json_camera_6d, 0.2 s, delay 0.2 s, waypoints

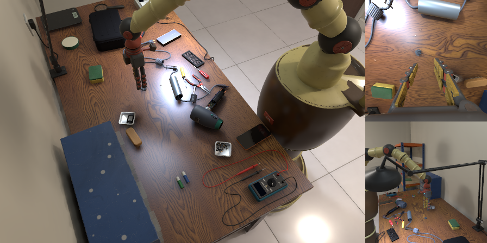R -200 -187 1238, -2 57 82, 45 74 -50, 49. Camera 1020, 1 -57 -82
{"arm": {"position": [-0.200, -0.187, 1.238], "rotation": [0.893, -0.358, 0.274, 0.450, 0.737, -0.504], "gripper": 0.049}}

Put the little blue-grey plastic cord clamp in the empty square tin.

{"arm": {"position": [-0.192, -0.193, 1.296], "rotation": [0.863, -0.407, 0.299, 0.505, 0.716, -0.482], "gripper": 0.049}}
